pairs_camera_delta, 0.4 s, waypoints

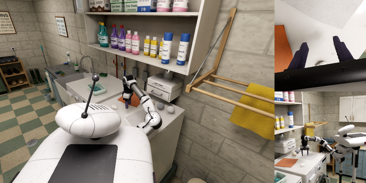R -73 108 1099, -3 88 48, -28 45 -85, 56. Camera 702, 3 -88 -48

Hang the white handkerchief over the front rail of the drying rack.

position x=+48 y=+35 z=+6 rotation rx=-0.7 ry=+23.2 rz=+12.7
